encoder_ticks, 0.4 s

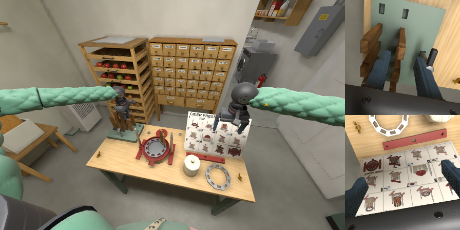R joints 87 56 -89 132 -93 90 -103, 568 -188 354, 0 0 -100, 0 100 0, 110. L joints 89 67 -107 103 85 -72 124, 725 476 197, 0 0 -100, -100 5 0, 36. Torso joints 833. Camera 146 17 798, 73 13 -67, 17 -99 0
3037,2680,1039,3553,995,3075,873,110,3059,2812,829,3219,3016,1227,3456,36,833

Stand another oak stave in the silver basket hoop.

3037,2680,1039,3554,996,3075,873,110,3052,2810,829,3211,3015,1233,3473,36,833
